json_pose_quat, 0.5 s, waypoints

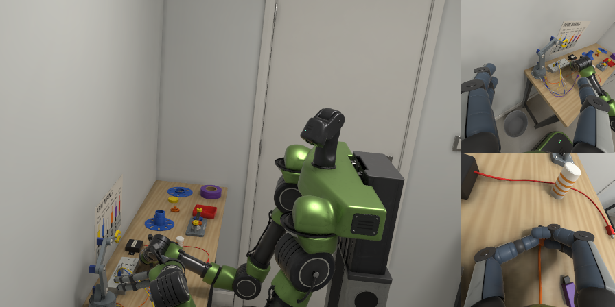R 545 -446 7, -23 -79 -57, -93 -1 37, 0, tips 0 -7 126, 12 -1 126, -12 15 130. L 499 139 315, 67 -63 -39, -63 -76 14, 126, tips 0 75 145, 12 -74 147, -12 -74 147. Base. Camera 255 1310 1046, 3 -95 -30, -99 -6 9
{"right": {"position": [0.545, -0.446, 0.007], "rotation": [0.425, 0.685, -0.563, 0.184], "gripper": 0.000, "thumb": [0.000, -0.007, 0.126], "index": [0.012, -0.001, 0.126], "middle": [-0.012, 0.015, 0.130]}, "left": {"position": [0.499, 0.139, 0.315], "rotation": [0.243, 0.797, -0.245, 0.496], "gripper": 0.126, "thumb": [0.000, 0.075, 0.145], "index": [0.012, -0.074, 0.147], "middle": [-0.012, -0.074, 0.147]}, "base": [0.000, 0.000, 0.000]}

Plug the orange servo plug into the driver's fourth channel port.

{"right": {"position": [0.558, -0.436, 0.073], "rotation": [0.287, 0.756, -0.581, 0.093], "thumb": [0.000, 0.003, 0.121], "index": [0.012, -0.005, 0.124], "middle": [-0.012, -0.004, 0.120]}, "left": {"position": [0.500, 0.139, 0.315]}}
